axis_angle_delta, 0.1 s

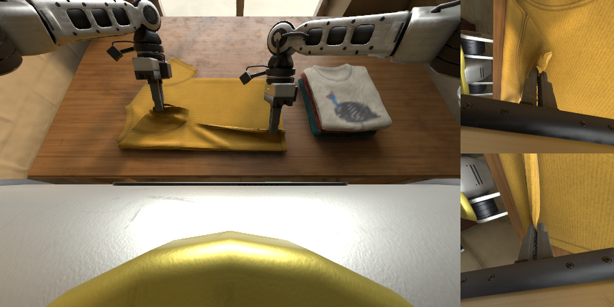R 323 -122 828, -68 0 -73, 73 0 -68, 3. L 399 210 832, -68 0 -74, 74 0 -68, 4. Base. Head 0 69. Camera 96 0 1225, 36 0 -93, 0 -100 0

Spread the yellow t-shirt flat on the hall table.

right position: -0.2 0.0 0.0; gripper: 0.1
left position: -1.0 -0.1 0.0; rotation: 0.15 0.15 0.98 0.1; gripper: 0.6
base: 0.0 0.0 0.0
